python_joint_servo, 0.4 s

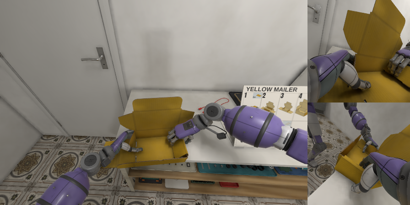R joints 86 43 -82 86 106 -56 -73, 473 -98 796, 4 5 -100, -18 98 4, 57, tips 15 13 124, 20 86 125, 4 85 125, -12 81 121. L joints 19 26 -14 95 101 -24 -27, 474 102 777, 24 -82 -52, -94 -8 -32, 62, tips 27 -9 125, 21 -86 126, 4 -86 125, -11 -84 122. Torso joints 425. Base. Camera 172 6 1314, 75 6 -66, 8 -100 0
right.servo_j([1.508, 0.744, -1.431, 1.506, 1.848, -0.977, -1.267])
right.gripper.move(0.057)
right.move_thumb(0.015, 0.013, 0.124)
right.move_index(0.020, 0.086, 0.125)
right.move_middle(0.004, 0.085, 0.125)
right.move_ring(-0.012, 0.081, 0.121)
left.servo_j([0.333, 0.450, -0.240, 1.659, 1.755, -0.415, -0.477])
left.gripper.move(0.062)
left.move_thumb(0.027, -0.009, 0.125)
left.move_index(0.021, -0.086, 0.126)
left.move_middle(0.004, -0.086, 0.125)
left.move_ring(-0.011, -0.084, 0.122)
torso.move(0.425)
base.move(0.000, 0.000, 0.000)

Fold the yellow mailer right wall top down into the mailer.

right.servo_j([1.499, 0.722, -1.429, 1.460, 1.858, -1.003, -1.312])
right.gripper.move(0.052)
right.move_thumb(0.015, 0.018, 0.124)
right.move_middle(0.004, 0.086, 0.125)
right.move_ring(-0.012, 0.082, 0.121)
left.servo_j([0.332, 0.445, -0.240, 1.646, 1.755, -0.421, -0.498])
left.gripper.move(0.070)
left.move_thumb(0.015, 0.000, 0.125)
left.move_middle(0.004, -0.087, 0.125)
left.move_ring(-0.012, -0.081, 0.122)
